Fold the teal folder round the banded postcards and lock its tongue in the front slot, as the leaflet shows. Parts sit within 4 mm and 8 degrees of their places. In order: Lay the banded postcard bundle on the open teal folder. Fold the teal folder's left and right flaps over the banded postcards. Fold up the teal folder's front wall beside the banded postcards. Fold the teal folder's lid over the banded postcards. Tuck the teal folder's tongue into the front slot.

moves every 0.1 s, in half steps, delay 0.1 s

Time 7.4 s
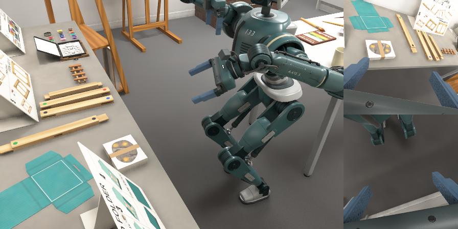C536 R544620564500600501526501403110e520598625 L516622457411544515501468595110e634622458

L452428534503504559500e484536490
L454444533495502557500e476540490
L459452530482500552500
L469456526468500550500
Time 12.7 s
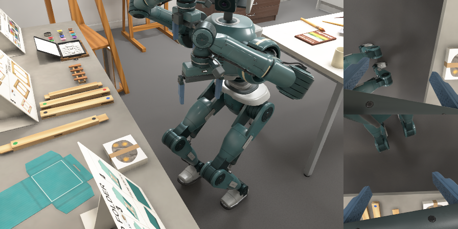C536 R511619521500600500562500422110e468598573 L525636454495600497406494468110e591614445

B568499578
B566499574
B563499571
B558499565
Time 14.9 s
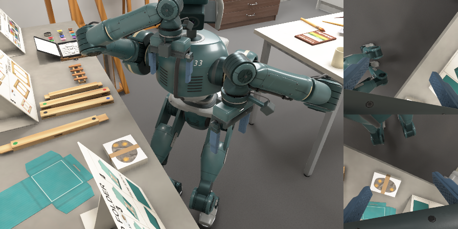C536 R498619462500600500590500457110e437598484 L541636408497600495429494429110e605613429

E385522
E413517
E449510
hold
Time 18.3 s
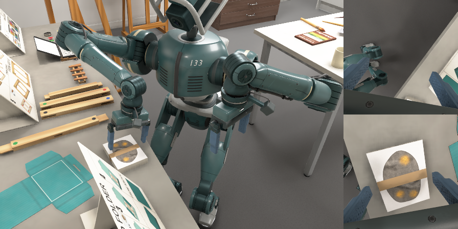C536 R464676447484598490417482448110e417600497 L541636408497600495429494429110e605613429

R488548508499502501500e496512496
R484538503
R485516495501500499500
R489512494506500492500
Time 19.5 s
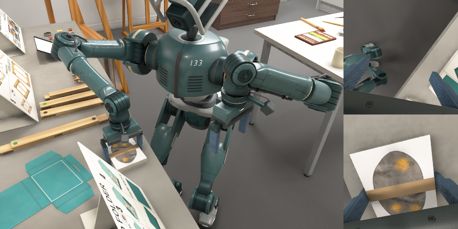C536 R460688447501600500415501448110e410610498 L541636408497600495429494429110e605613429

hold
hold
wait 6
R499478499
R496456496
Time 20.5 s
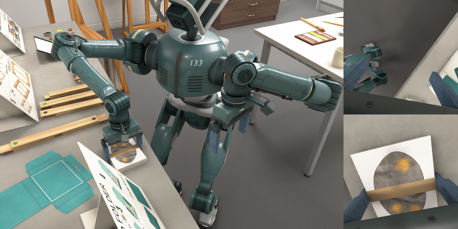C536 R461688447501600500415501448107e410610498 L541636408497600495429494429110e605613429

R481432488500496503500
R463424479501492501500
R440440465500490500500
R422466454500488500500
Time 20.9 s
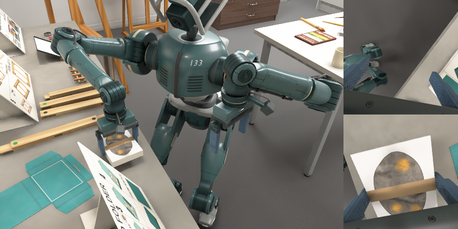C536 R456675444500600500416500445107e410606501 L541636408497600495429494429110e605613429

R412486450500488500500
R412494450500488500500e497514494
R412498450499488501500e503514489
R414500448499488501500e505518482
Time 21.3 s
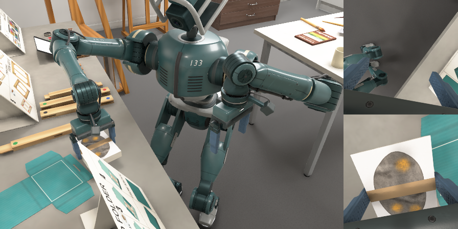C536 R439671434501600501422501438107e408608501 L541636408497600495429494429110e605613429

R411504448499488501500e508524476
R411506448499488501500e515526468
R412518452499488501500e519532461
R420528456499490501500e524536460
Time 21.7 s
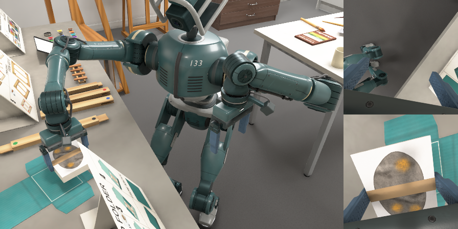C536 R419671423501600500428501431107e410613496 L541636408497600495429494429110e604614429

R446538470e519534467
R474538483e510526481
R491524492
R497508497
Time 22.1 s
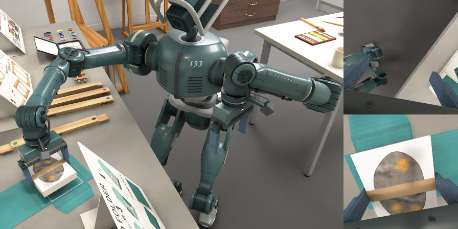C536 R407679416500600500431500428107e414621490 L541636408497600495429494429110e604614429

hold
hold
R506510510
R512520519
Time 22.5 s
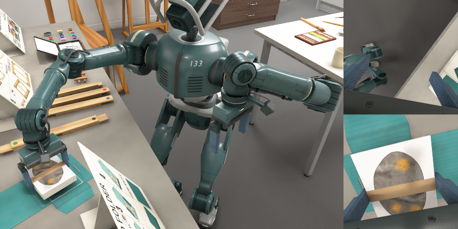C536 R407680416500600500431500428107e414621489 L541636408497600495429494429110e604614429

R510526520
R506528516501502499500
R501528510
R500522506500500500514
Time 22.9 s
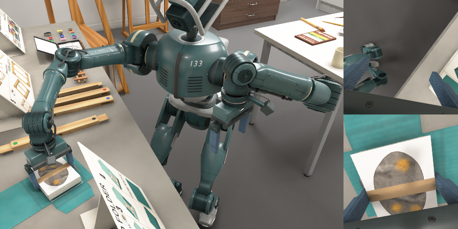C536 R409686420500600500430500429107e410622493 L541636408497600495429494429110e604614429

R500510503
hold
hold
R500508500 L491506505500500500494
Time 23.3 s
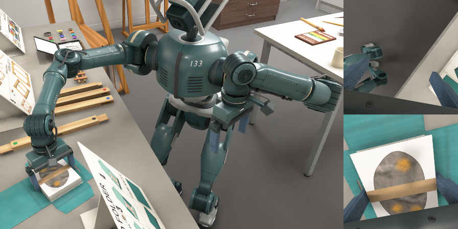C536 R408688420500600500430500428110e409623494 L541636408497600495429494429110e604614429

R500516500 L484512512e496490501
L473518518e493484501
R501510501 L466524522500498500500e489488497
R507510507 L461526522
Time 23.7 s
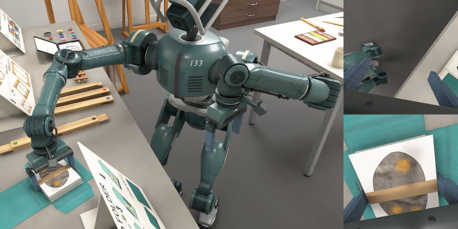C536 R409689420500600500430500428110e409624493 L537639411497600495430494429104e603612429

R515510514 L459524520
R530510522 L461524522
R541508528 L459524523
R550508538 L459524523
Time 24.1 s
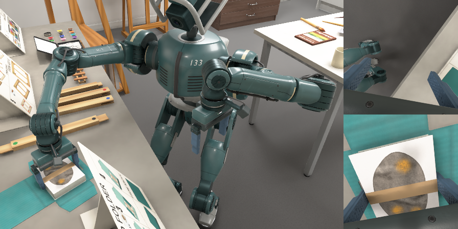C536 R412689423500600500430500428110e408622495 L528644416497600495430494429104e599611426

R556508544 L459524523
R561510547 L458524522501498501500
R562512549 L459524520
R564512548 L458524522e468494494
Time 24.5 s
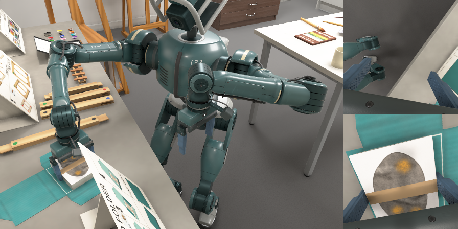C536 R424689432500600500430500428109e404619501 L519649421497600495431495428104e592611424

R564510548e496486514 L459524523
R565510549e499484511 L458524524
R564508548e498486510 L459524523500498500500
R554508543 L462522523
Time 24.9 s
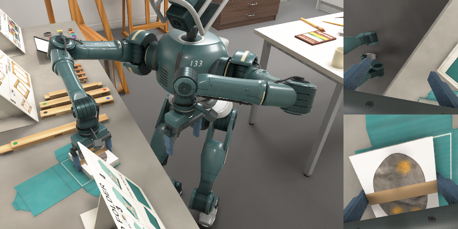C536 R437689442500600500430500428109e403616505 L510655426497600495431495428104e584611422

R543506534 L465522523
R534504526 L471520518
R529504520 L477514513
R516504512
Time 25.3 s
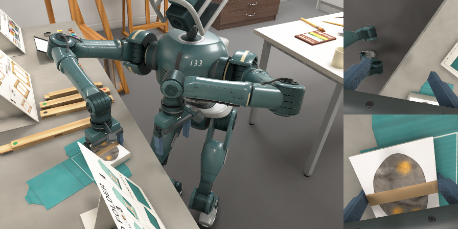C536 R445689448500600499430499428110e403614506 L503659430497600495431495427104e576611421

L496502501
L500500500
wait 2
R500500500
R500498497501500499484
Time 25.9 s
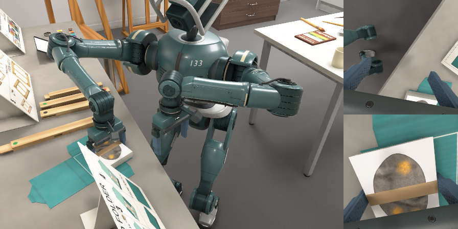C536 R447689449500600499430499429110e403614506 L502659431497600495431495427104e575611421

R500498497
hold
hold
hold
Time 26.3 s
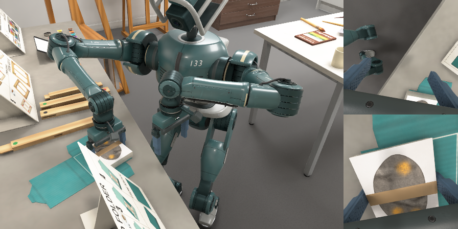C536 R447689449500600500430500428110e403614506 L502659431497600495431495427104e575611421

hold
R499496499
R488486489
R476478479
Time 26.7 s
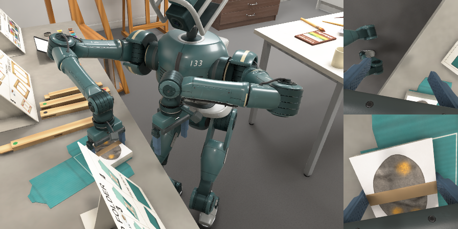C536 R446688449500600500430500428107e403614506 L502659431497600495431495427104e575611421

R465484470
R462494467
R473508473
R487518485500500500514
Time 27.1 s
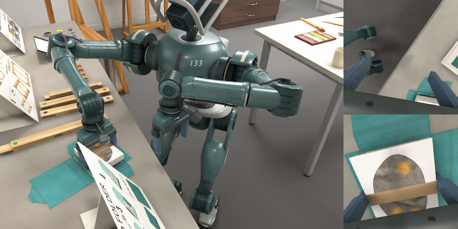C536 R439686442501600500430501429107e403614505 L502659431497600495431495427104e575611421

R496514496
R499506499
R500510500
R500516500
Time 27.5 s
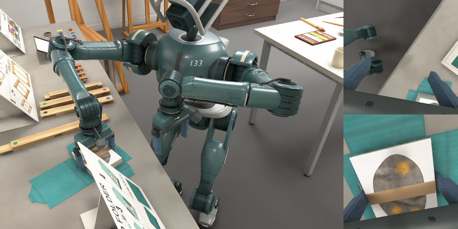C536 R438688441501600500430501429110e403616504 L502659431497600495431495427104e575611421

R500514500
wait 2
R507514505
R515514511
R526514520e501492501
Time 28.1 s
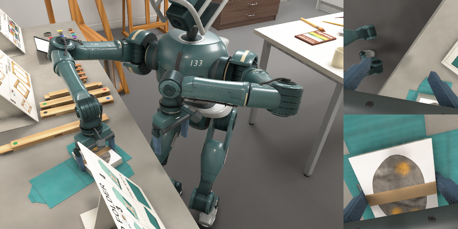C536 R438689441500600500430500429110e403616504 L502659431497600495431495427104e575611421

R532514527
R535514530
R534512529
R528512526
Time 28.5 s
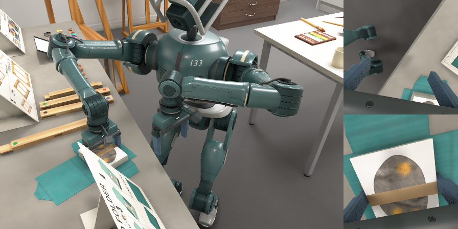C536 R444689445500600500430500429109e404614504 L502659431497600495431495427104e575611421

R523512520
hold
R507510507
hold
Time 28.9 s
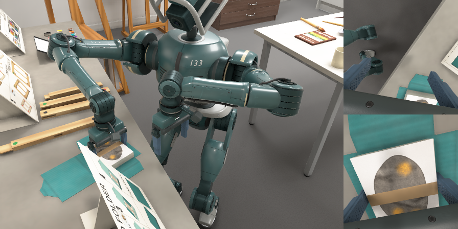C536 R448689448501600500430500429110e404614505 L502659431497600495431495427104e575611421

hold
R508512509
R513512512
R515514514
R513514512
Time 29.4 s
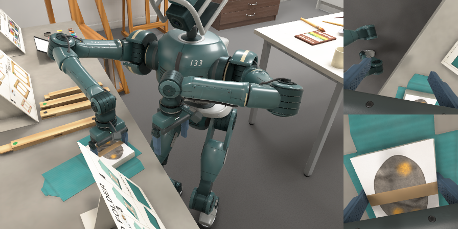C536 R449689449501600500430501429110e404613505 L502659431497600495431495427104e575611421

R511514509
hold
hold
hold
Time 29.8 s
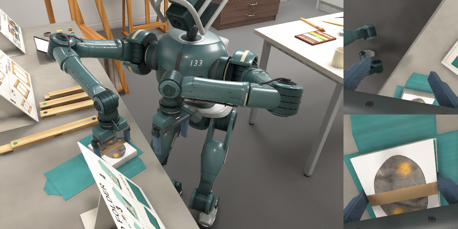C536 R451689450501600500430500429110e404613505 L502659431497600495431495427104e575611421

R501508501
R501500499500500500484
hold
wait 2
R500500500
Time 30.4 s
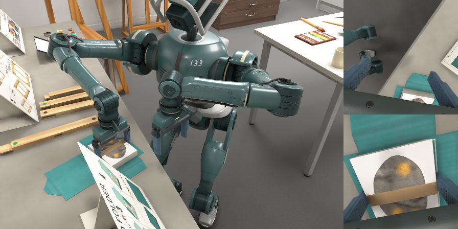C536 R451689450501600500430500429107e404613504 L502659431497600495431495427104e575611421

R501494501
R500490500
R492490494500502500500
R484494488
R486502491500502500500
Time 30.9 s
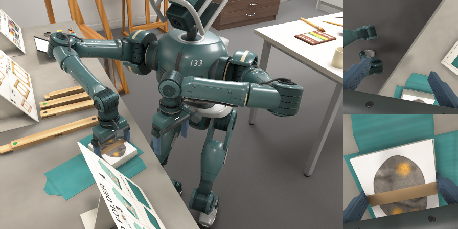C536 R450687450500600500430500429107e404613505 L502659431497600495431495427104e575611421

R495510497500502500514
R500508500
hold
hold
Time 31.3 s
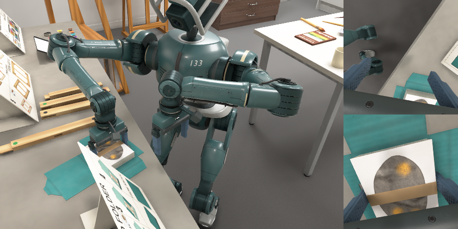C536 R449689449501600500429501430110e404614505 L502659431497600495431495427104e575611421

hold
hold
R499478501 L499508499
R496454501 L499516499
R491446502 L490518498
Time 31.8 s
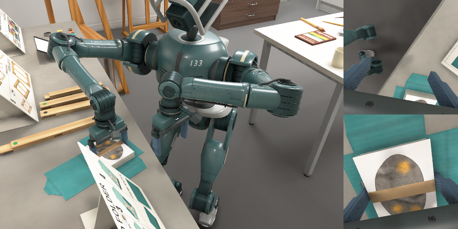C536 R448685449501600500429501430110e404613505 L502661430497600495431495427104e575611421

R481454506 L480518496
R449470521e480488544 L466522498
R417486536500500500494 L456526499
R403496544 L452528497
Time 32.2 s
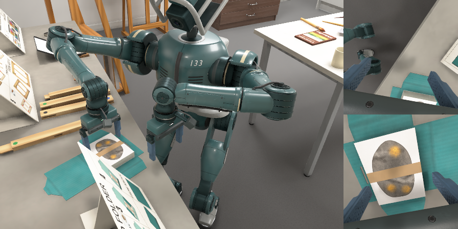C536 R441677452501600500429500430109e401609511 L497665430497600496431495427104e571613420

R401500543 L454530493499502501500
R403496538 L456530493
R406494536e482514564 L458526492
R423496531e489508550 L463520495
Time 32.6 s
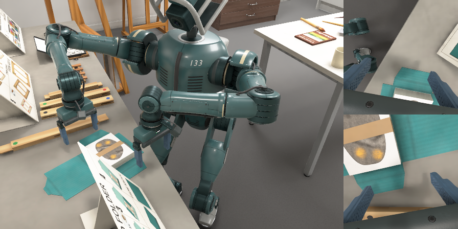C536 R419676460501600500429500430104e394614528 L487671429497600495431494428104e561616419

R446498521 L473514497
R472498511 L486508499
hold
hold
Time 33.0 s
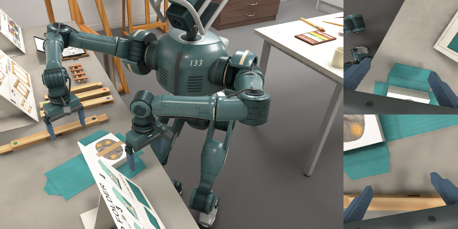C536 R410676464501600500429501430104e392615536 L482674428497600495431494428104e555618419

hold
R494528503501500501500 L501528499499502499500
R490556506503500503500 L503556497497502497500
R491558505 L503556500
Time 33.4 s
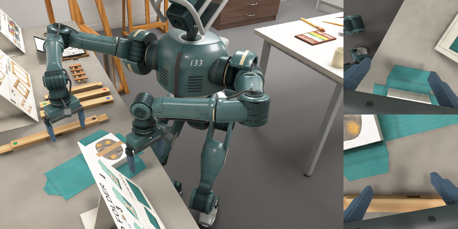C536 R409679465500600501429500430104e392616536 L482678428497600494430494429104e555619419

R499544501 L501538501
R500530500 L500526500
R501520499 L499520499
R500510497 L499512501
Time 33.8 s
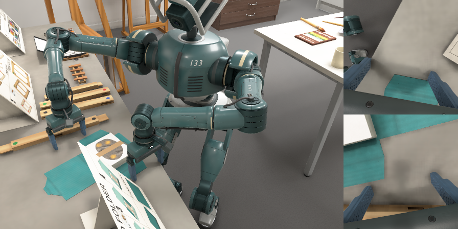C536 R408688465499600501429501430104e391620535 L482686428498600494430494429104e555623418

R503508495 L498508504
R508506491 L494504508
R511506488 L489506512
R511508488 L488508511
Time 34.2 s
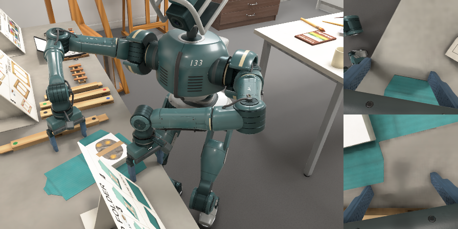C536 R409689464499600502429501430104e391620534 L482687429498600494430494429104e554624418

R508512491 L491512508
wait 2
R506508492 L491508508
R506502492 L493504507
R506498495 L493500507
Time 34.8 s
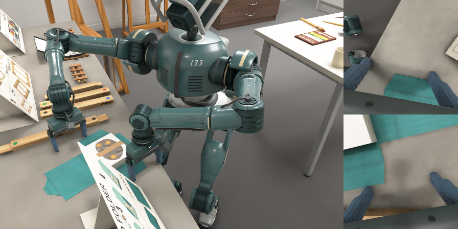C536 R409689464498600502430501429104e391620532 L482687429499600493431494428104e553624419

R506494495 L493494507
R506488495 L494490508
R505486493 L495486510
R505486493 L495488510
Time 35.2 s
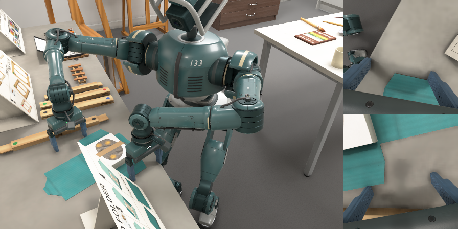C536 R409688464498600502430501429104e391620533 L481686429499600493431494427104e553623419

R505488493 L492488509
R507488493 L491488511504504504500
R510490491495502497500 L488490513e499492501
R515494487492502494500 L485496516508504506500
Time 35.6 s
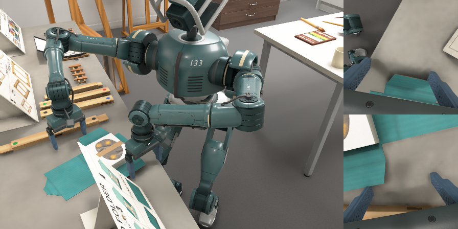C536 R409686463499600502430501429104e391619533 L481683429498600493431494427104e553622419

R518500484492504491500 L480500520509504508500
R522506480492504491500 L477508526509506508500
R521508479492502494500 L479514524510504505500
R518506481493502495500 L480510520507502505500
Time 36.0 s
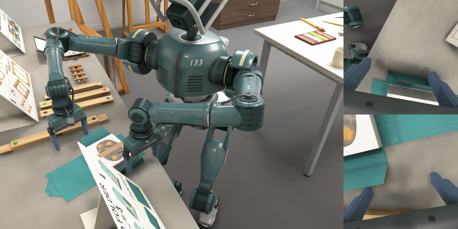C536 R413685461503600498429501429104e391619532 L478683433493600497431493428104e552622419

R515508484493502495500 L483508517505502503500
R508510488 L489508512
R502512496500502500500 L495510507
R499512499504500504500e505492485 L499512501496500498500
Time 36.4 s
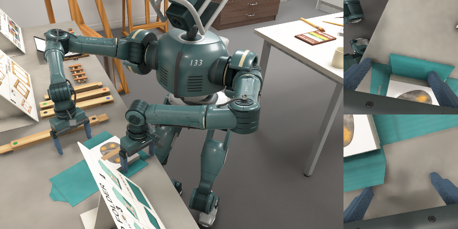C536 R415687457506600494429500429104e391620531 L474685436491600501431495428104e550624419

R499510499507500507500 L501512499492500494500
R503506497508502509500 L501510499491500490500
R504506496511502509500 L500512500491500490500
R506504495 L500512503
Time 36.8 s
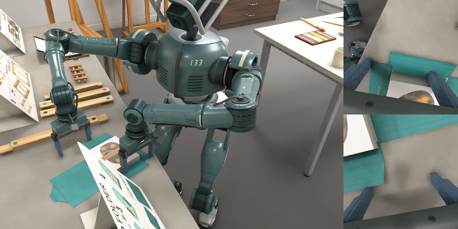C536 R415689458501600499429500429104e393618527 L474686436494600496431493428104e547623420

R507502493 L498512504
hold
L497510505504502496500
hold
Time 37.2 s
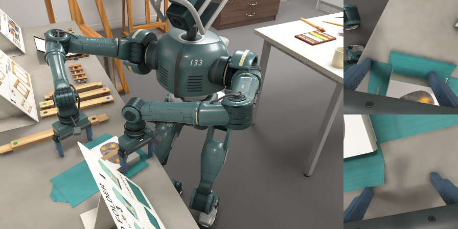C536 R416689458498600502430501429104e393618524 L474686436496600492431492428104e546623421

hold
R506498492 L498508504
R506494492 L500504503
R505492493 L500500503
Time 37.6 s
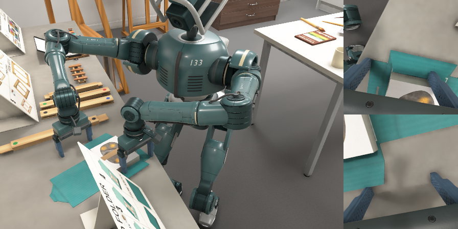C536 R416689457498600503430501429104e393618524 L474686436497600492432492428104e545622421

R504490496 L500496503
R503488497 L499494501
R503488497 L499490501
R503488495 L497488503501502501500
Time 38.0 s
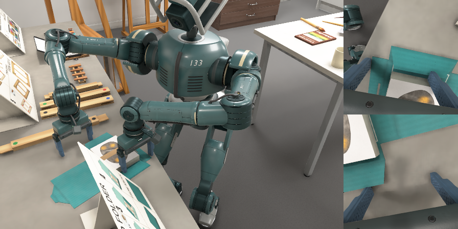C536 R417687457499600502429500429104e394617524 L474685437498600494431494428104e545622421

R505490493497500497500 L497490503503502503500
R506492492 L496494504
R509496492 L494498508
R509500492 L491500511
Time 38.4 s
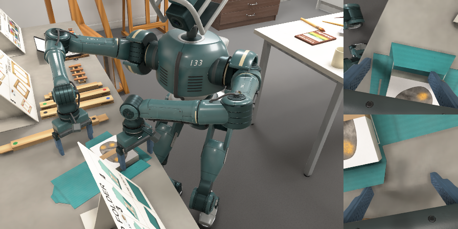C536 R418685455500600500429501429104e394616524 L473683437496600495430494429104e545622421

R508504491 L491502511
R509506489 L486502515
R512506487496498498500 L485502519503502503500
R511498485489482494500 L492498509508502506500
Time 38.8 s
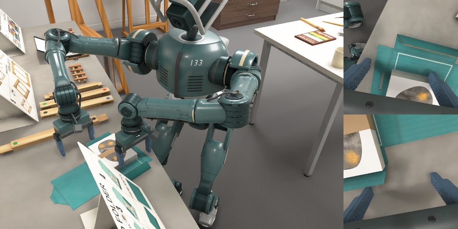C536 R419685454500600501430501429104e395616522 L471683439497600495431494428104e543622422

R515488484481462488500 L501490504515502514500
R518482484476448482500 L504486502519500518500
R521478484473442481500 L505486503519500518500
R524478482473440481500 L505488509519500518500
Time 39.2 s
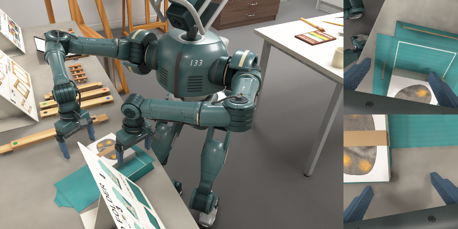C536 R422683450510599490449497414104e393619525 L471682441488599504431495428104e547624420

R529480482474440486500e495512512 L503486516517500517500
R532480482476440492500 L503484521516500515500
R532478485480440496500 L501482526515500514500
R533482486490440501500 L503484527512500511500
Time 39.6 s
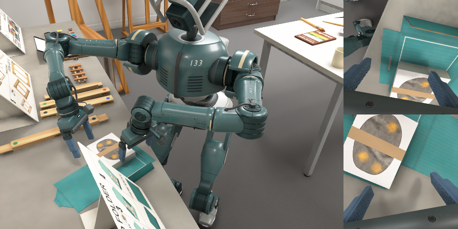C536 R428679446527594480491482402104e392622528 L472679444476596516432495427104e555628418

R533488489497442505500 L504486526511500509500e519502497
R534496493502442509500 L504492526509500508500e514502498
R533504498506444510500 L503500521508500506500e511506498
R533512500511448509500 L499506517507502505500
